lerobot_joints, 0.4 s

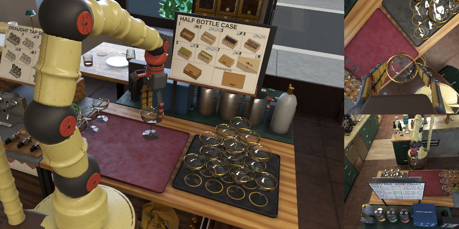R joints 17 -14 25 108 1 61 30, 430 -114 320, 0 1 -100, -73 -69 -1, 89. Torso joints 259. Camera -522 -349 944, 83 14 -54, 21 -98 7
{"j1.pos": 16.6, "j2.pos": -13.8, "j3.pos": 24.7, "j4.pos": 107.5, "j5.pos": 0.9, "j6.pos": 61.4, "j7.pos": 29.5, "grip.pos": 67, "t1.pos": 258.7}

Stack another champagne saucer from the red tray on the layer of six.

{"j1.pos": 28.1, "j2.pos": -8.2, "j3.pos": 21.8, "j4.pos": 99.5, "j5.pos": 0.1, "j6.pos": 66.8, "j7.pos": 18.4, "grip.pos": 63, "t1.pos": 258.7}
